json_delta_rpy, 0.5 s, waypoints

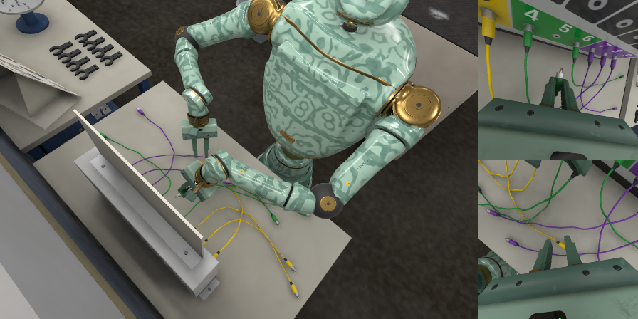R 383 -178 113, 26 32 -91, 79 -62 0, 25. L 516 -114 104, 38 -38 -84, -8 -92 38, 12. Base. Camera 715 209 982, -41 -28 -87, -69 72 9

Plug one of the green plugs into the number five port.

{"right": {"position": {"x": -84.3, "y": 86.4, "z": -22.7}, "rotation": {"roll": 0.5, "pitch": -0.2, "yaw": 30.3}}, "left": {"position": {"x": 41.5, "y": 2.6, "z": -20.2}, "rotation": {"roll": -1.3, "pitch": -0.6, "yaw": 5.9}, "grip": 0.00}, "base": {"forward": 0.1, "left": 0.5, "turn_left": 0.0}}
